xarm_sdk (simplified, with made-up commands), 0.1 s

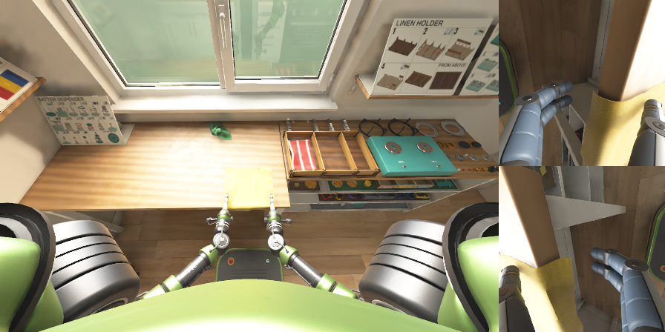R 366 -120 731, 54 0 -84, -84 1 -54, 102, tips 0 -97 132, 12 21 146, -12 21 146. L 371 122 733, 54 0 -84, 84 -1 54, 102, tips 0 97 132, 12 -22 146, -12 -22 146. Base. Head 0 58. Camera 100 0 1651, 53 0 -85, 0 -100 0
right.set_servo_cartesian([366.4, -119.7, 730.8, -147.0, 0.2, -90.5])
right.set_gripper_position(685)
right.move_thumb(0.0, -97.3, 132.2)
right.move_index(11.5, 21.3, 146.4)
right.move_middle(-11.5, 21.4, 146.4)
left.set_servo_cartesian([370.6, 122.3, 732.6, 147.2, 0.0, 89.6])
left.set_gripper_position(685)
left.move_thumb(0.0, 97.2, 132.4)
left.move_index(11.5, -21.5, 146.4)
left.move_middle(-11.5, -21.6, 146.5)
base.move(0.0, 0.0, 0.0)
head.move(-0.1, 58.0)

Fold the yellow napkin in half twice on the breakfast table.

right.set_servo_cartesian([361.7, -119.7, 729.6, -147.1, 0.1, -90.5])
right.set_gripper_position(680)
right.move_thumb(0.0, -96.9, 132.9)
right.move_index(11.5, 21.2, 146.5)
right.move_middle(-11.5, 21.3, 146.4)
left.set_servo_cartesian([363.9, 122.3, 729.3, 147.1, 0.0, 89.7])
left.move_thumb(0.0, 96.9, 132.0)
left.move_index(11.5, -21.4, 146.5)
left.move_middle(-11.5, -21.7, 146.1)
base.move(0.1, 0.0, 0.0)
